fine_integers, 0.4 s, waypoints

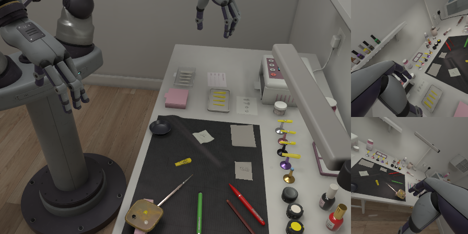R 566 -163 282, 0 0 -100, 98 20 0, 106, tips 16 -12 136, 28 115 137, 6 116 138, -18 116 134. L 557 357 255, 1 0 -100, -98 -22 -1, 78, tips 17 -5 137, 27 -100 139, 5 -101 138, -16 -99 134. Camera 1129 -383 660, -55 55 -63, 71 71 0
56572,-16293,28249,19893,24301,-2,10560,1640,-1206,13575,2838,11469,13733,550,11573,13786,-1762,11578,13387,55697,35694,25462,-24449,19614,-51,7844,1671,-531,13743,2690,-9953,13860,550,-10098,13795,-1611,-9907,13387

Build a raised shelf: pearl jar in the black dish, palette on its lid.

56561,-16289,28248,19897,24312,-1,10560,1640,-1205,13575,2838,11469,13733,550,11572,13786,-1762,11577,13388,63058,38407,20204,-24512,18863,-224,6464,1678,-763,13746,2658,-9705,13854,550,-9662,13794,-1634,-9669,13388
